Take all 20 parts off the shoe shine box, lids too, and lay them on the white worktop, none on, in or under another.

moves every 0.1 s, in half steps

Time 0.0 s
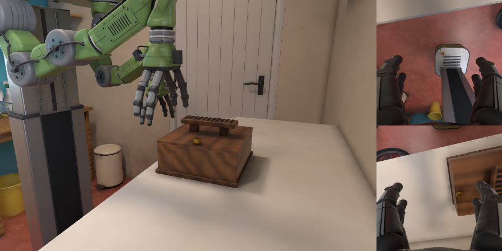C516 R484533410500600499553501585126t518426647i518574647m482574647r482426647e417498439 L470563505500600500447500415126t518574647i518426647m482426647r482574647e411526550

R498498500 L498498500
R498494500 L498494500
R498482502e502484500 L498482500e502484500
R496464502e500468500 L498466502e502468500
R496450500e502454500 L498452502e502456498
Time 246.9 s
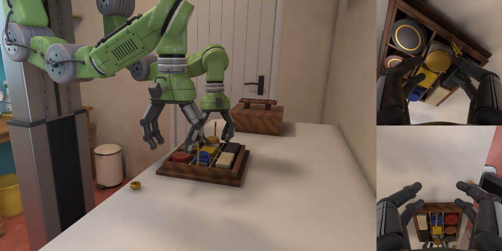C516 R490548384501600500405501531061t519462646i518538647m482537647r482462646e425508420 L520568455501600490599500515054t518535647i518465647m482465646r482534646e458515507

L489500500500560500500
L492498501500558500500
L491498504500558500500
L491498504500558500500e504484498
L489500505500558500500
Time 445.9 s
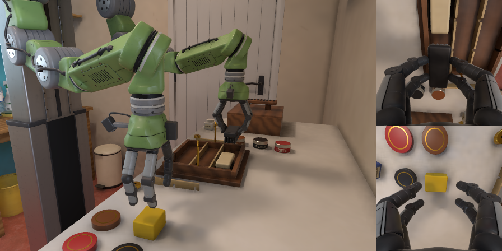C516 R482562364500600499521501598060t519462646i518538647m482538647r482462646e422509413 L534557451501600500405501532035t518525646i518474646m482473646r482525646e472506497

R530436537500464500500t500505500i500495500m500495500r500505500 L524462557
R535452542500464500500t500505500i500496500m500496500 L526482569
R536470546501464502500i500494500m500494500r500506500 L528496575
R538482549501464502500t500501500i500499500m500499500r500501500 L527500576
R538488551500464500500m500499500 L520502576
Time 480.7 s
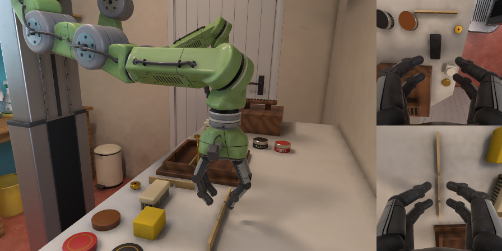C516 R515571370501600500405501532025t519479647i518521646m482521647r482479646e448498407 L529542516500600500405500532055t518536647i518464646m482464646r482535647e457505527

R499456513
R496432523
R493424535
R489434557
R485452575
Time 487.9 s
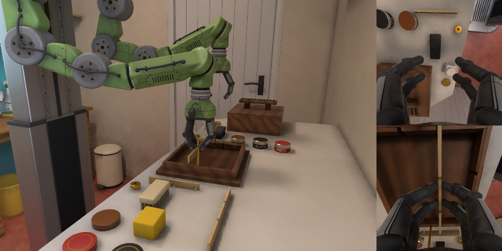C516 R508570445501600500405501531000t519493646i518510646m482509647r482493646e431513441 L529542516500600500405500532055t518536647i518464646m482464646r482535647e457505527

R497488499
hold
R497496499
hold
hold
R498478501
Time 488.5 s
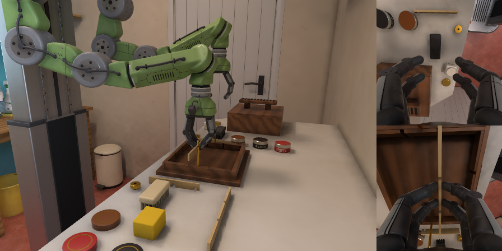C516 R508569445501600500405501532000t519493646i518510646m482509647r482493646e431512441 L529542516500600500405500532055t518536647i518464646m482464646r482535647e457505527

R498456501
R498434501
R497422499
R497420488
R496430474
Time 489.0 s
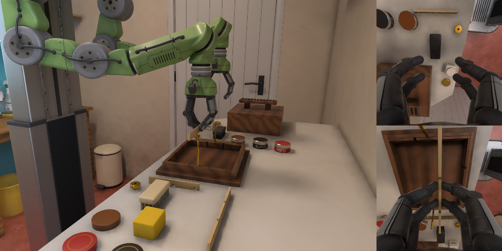C516 R508552444501600500405501532000t519493646i518510646m482509647r482493646e432505441 L529542517500600500405500532055t518536647i518464646m482464646r482535647e457505527

R492452449
R489476427
R487492417
R487496417t500509496i500488494m500487494r500514493
R487500417
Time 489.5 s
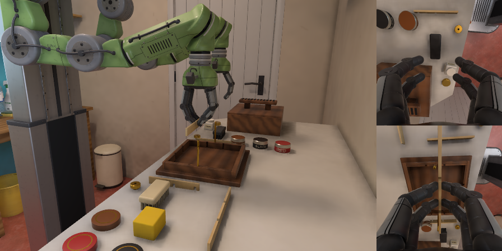C516 R507546428501600500405501532000t519493646i518510646m482509647r482493646e432501434 L529542516500600500405500532055t518536647i518464646m482464646r482535647e457505527

R492500417
R492500417
R488502418
R488506418
R489508420
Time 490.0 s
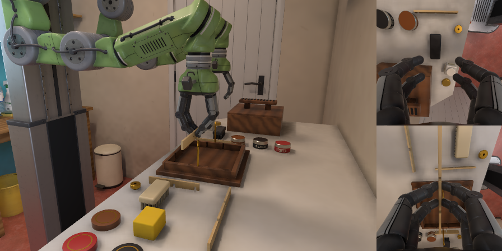C516 R504547404500600500405500532000t519494646i518510646m482509647r482493646e432500426 L529542516500600500405500532055t518536647i518464646m482464646r482535647e457505527

R489514420
R491522419
R493528425e510498466
R492532428
R491538430
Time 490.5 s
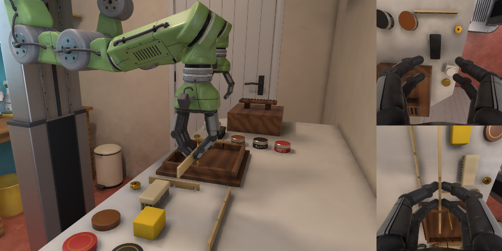C516 R503553383500600501405500532000t519494646i518510646m482509647r482493646e434500417 L529542516500600500405500532055t518536647i518464646m482464646r482535647e457505527

R489546435
R491558452
R493568468
R494568485
R495562498
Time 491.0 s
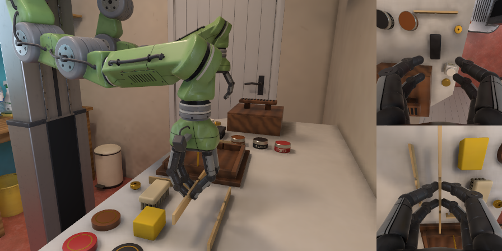C516 R501569371500600501405500531000t519494646i518510646m482509647r482493646e436505411 L529542516500600500405500532055t518536647i518464646m482464646r482535647e457505527

R497548503
R500532504
R499514503
hold
R498498501
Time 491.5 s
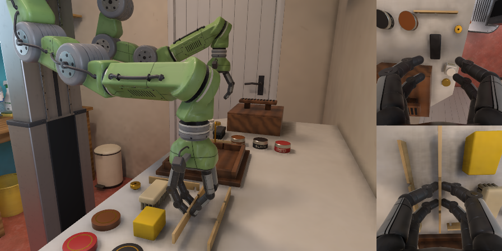C516 R501577371500600500405500532000t519494646i518510646m482509647r482493646e435508411 L529542516500600500405500532055t518536647i518464646m482464646r482535647e457505527

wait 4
R499498503
hold
hold
R498498501
hold
hold
R498502501
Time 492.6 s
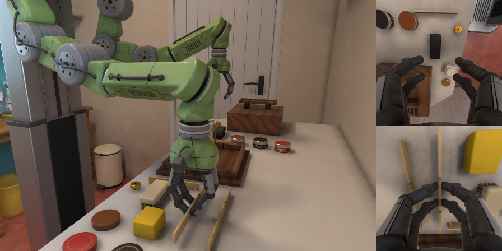C516 R501577371501600500405501532000t519494646i518510646m482509647r482493646e435508412 L529542516500600500405500532055t518536647i518464646m482464646r482535647e457505527

hold
R498502501
R498502501
R496502502
R496502500
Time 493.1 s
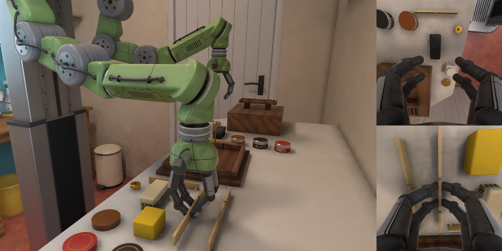C516 R501578371501600500405501532000t519494646i518510646m482509647r482493646e436508411 L529542516500600500405500532055t518536647i518464646m482464646r482535647e457505527

R497502499
R498502501
R498504501
R497504499
R499502498
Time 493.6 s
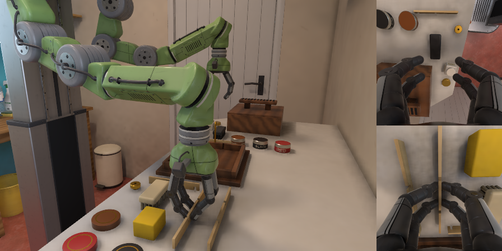C516 R501579371501600500405501532000t519494646i518510646m482509647r482493646e436508411 L529542516500600500405500532055t518536647i518464646m482464646r482535647e457505527

R497502499
R498504501
R498504501
R498502501
R496502502
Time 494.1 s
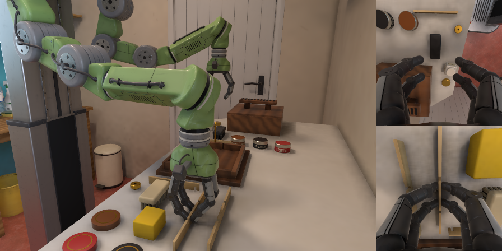C516 R501581371501600500405501532000t519494646i518510646m482509647r482493646e436508411 L529542516500600500405500532055t518536647i518464646m482464646r482535647e457505527

R496504502
hold
R498498501
hold
R498498501
hold
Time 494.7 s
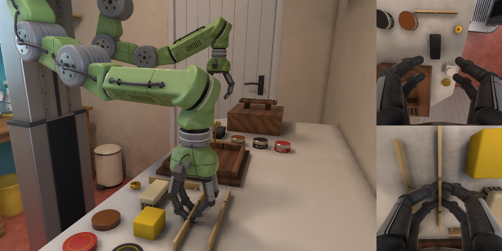C516 R501581371501600500405501532000t519494646i518510646m482509647r482493646e436509411 L529542516500600500405500532055t518536647i518464646m482464646r482535647e457505527

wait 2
Rt500504498i500493497m500492497r500508496
Rt500501500i500499500m500499500r500501500
Rt500499500i500501500m500501500r500499500
Rt500499500i500501500m500501500r500499500
Rt500498499i500502499m500502499r500498499
Rt500497500i500502500m500502500r500498500
Rt500492500i500507500m500507500r500493500
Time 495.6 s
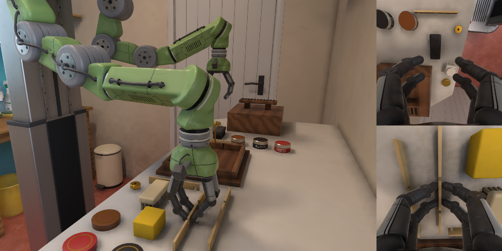C516 R501581371501600500405501532006t519490646i518512646m482512647r482490646e436509411 L529542516500600500405500532055t518536647i518464646m482464646r482535647e457505527

Rm500506500
Ri500503500r500495500
Rm500501500
hold
Ri500499501r500499500
R498496501
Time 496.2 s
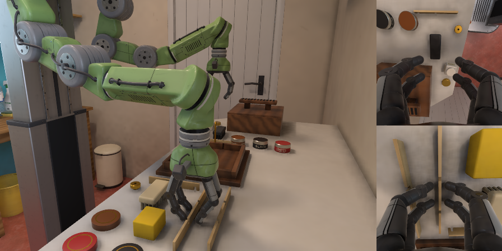C516 R501580371501600500405501532018t519484646i518517646m482517647r482484646e436509411 L529542516500600500405500532055t518536647i518464646m482464646r482535647e457505527

R496488502
R496478502
R496468502
R499458503
R498452501
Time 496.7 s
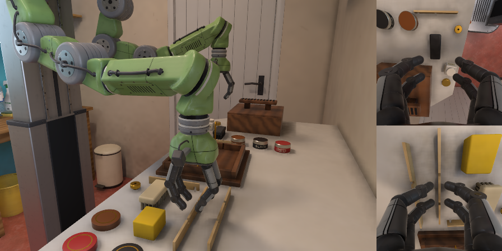C516 R501573371501600500405501532017t519484646i518517647m482517647r482483646e435507412 L529542516500600500405500532055t518536647i518464646m482464646r482535647e457505527

R498458501
R498478501
hold
hold
R498498501
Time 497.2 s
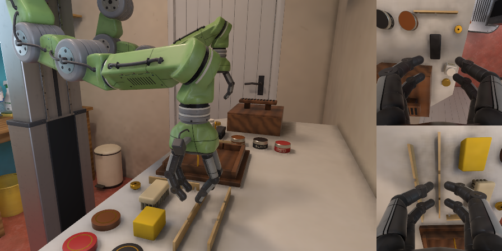C516 R501569371501600500405501532017t519484646i518517647m482517647r482483646e435505411 L529542516500600500405500532055t518536647i518464646m482464646r482535647e457505527

R498490501t500495500i500505500m500505500r500495500 Lt500505500i500495500m500495500r500505500
R496472502t500489500i500511500m500510500r500490500 Lt500511500i500489500m500489500r500511500
R494450502t500485500i500515500m500515500r500485500 Lt500515500i500485500m500485500r500515500
R490434502t500483500i500518500m500517500r500483500 Lt500517500i500483500m500483500r500517500
R483426505t500483500i500518500m500518500r500482500 Lt500517500i500482500m500482500r500518500
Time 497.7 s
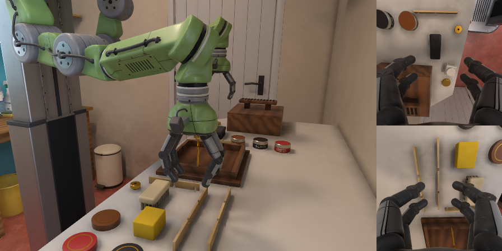C516 R500558371501600500405501532054t519465647i518534647m482534647r482466647e434502412 L529542516500600500405500532092t518555647i518446647m482446647r482553647e457505527

R469428508t500483500i500518500m500519500r500482500 Lt500517500i500482500m500482500r500518500
R452440515t500483500i500518499m500519499r500481500 Lt500515500i500483500m500483500r500518499
R439456519t500483500i500518499m500518499r500481500 Lt500511500
R429470523t500483500i500518500m500518500r500482500 Lm500495500
R425478522t500484500i500518500m500518500r500482500 Li500499500r500501500
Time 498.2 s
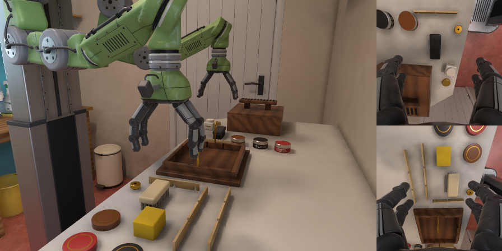C516 R486545376502600499405502532111t519436647i518563647m482564647r482437647e424500417 L529542516500600500405500532126t518574647i518426647m482426647r482574646e457505527

R428482519t500487500i500514500m500514500r500487500
R433484517
R446486516r500498500e466504518
R460488512
R473492509
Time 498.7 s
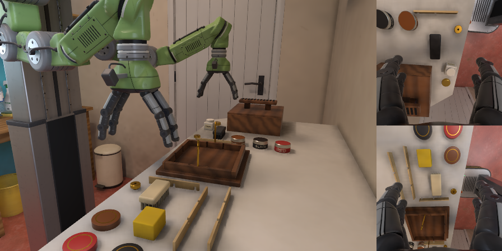C516 R472541379502600499405502532126t519426647i518574647m482574647r482426647e412501423 L529542516500600500405500532126t518574647i518426647m482426647r482574646e457505527

hold
hold
hold
hold
hold
R496500500
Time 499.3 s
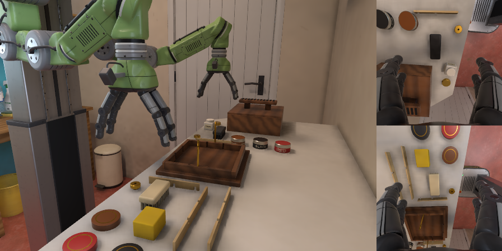C516 R471541379501600500405501532126t519426647i518574647m482574647r482426647e412500423 L529542516500600500405500532126t518574647i518426647m482426647r482574646e457505527

hold
hold
hold
hold
hold
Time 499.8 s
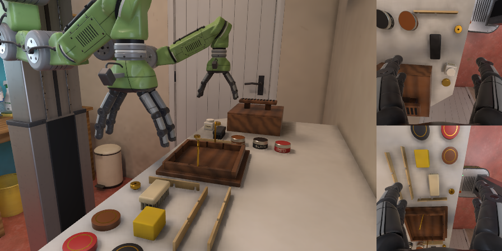C516 R471541379501600500405501532126t519426647i518574647m482574647r482426647e411500423 L529542516500600500405500532126t518574647i518426647m482426647r482574646e457505527

hold
hold
hold
hold
hold
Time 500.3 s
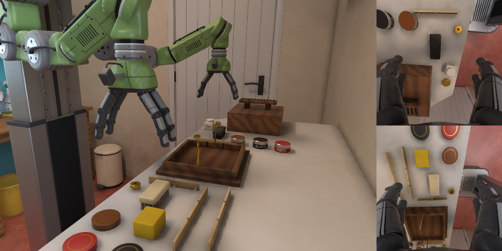C516 R471541379501600500405501532126t519426647i518574647m482574647r482426647e411500423 L529542516500600500405500532126t518574647i518426647m482426647r482574646e457505527

done
